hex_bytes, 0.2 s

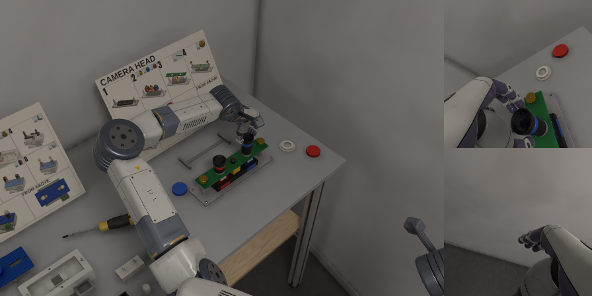R 438 823 397, 0 100 0, 95 0 30, 96, tips 15 -12 123, 21 106 124, 4 106 125, -13 107 122, -28 104 102. L 78 964 987, -1 100 0, -59 0 -81, 44, tips 15 -17 125, 23 -76 126, 6 -76 126, -10 -41 60, -22 -40 54. Base. Camera 1097, 0 72 70, 100 0 0

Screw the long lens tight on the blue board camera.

8008008008008008000008008008008008008008008008008008008008008008007FC7FB8017F58004238C38097F37FF80080080080080080080780C811804816819800800800
